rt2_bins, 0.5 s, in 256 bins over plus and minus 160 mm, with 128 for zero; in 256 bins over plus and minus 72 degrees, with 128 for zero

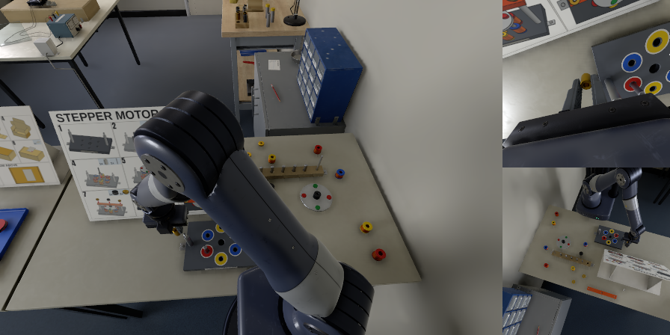R 304 371 68, -1 0 -100, 0 -100 0, 19. Base. Head -3 53. Camera 15 151 758, 60 -4 -80, -6 -100 0

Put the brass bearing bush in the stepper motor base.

0 121 43 125 128 128 128 234 128 128 128 128 128
